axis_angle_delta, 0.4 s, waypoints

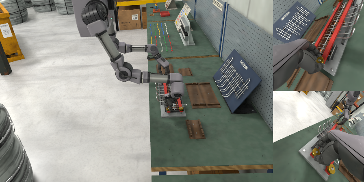R 428 -210 60, 1 0 -100, -28 96 0, 19, tips 12 28 124, 22 64 126, 5 60 124, -12 43 56, -28 40 51. L 417 254 60, 0 1 -100, -82 57 0, 20, tips 17 -31 124, 22 -67 125, 5 -64 124, -12 -43 55, -28 -40 51. Base. Camera 341 -1437 955, -8 85 -52, 100 5 -7

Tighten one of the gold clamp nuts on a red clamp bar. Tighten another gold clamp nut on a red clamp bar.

right position: -0.2 -0.1 0.0; rotation: -0.12 0.07 -0.99 0.6; gripper: 0.4; thumb: 1.5 4.5 -2.4; index: -0.2 -2.7 -1.2; middle: 0.0 -1.6 -0.9; ring: 0.0 0.0 0.0; little: 0.0 0.0 0.0
left position: 0.0 -0.2 0.0; rotation: -0.09 0.08 -0.99 6.3; gripper: 0.5; thumb: -0.2 -3.9 -2.0; index: -0.2 2.3 -0.8; middle: 0.0 1.8 -0.9; ring: 0.0 0.1 0.1; little: 0.0 0.0 0.0
base: 0.0 0.0 0.0
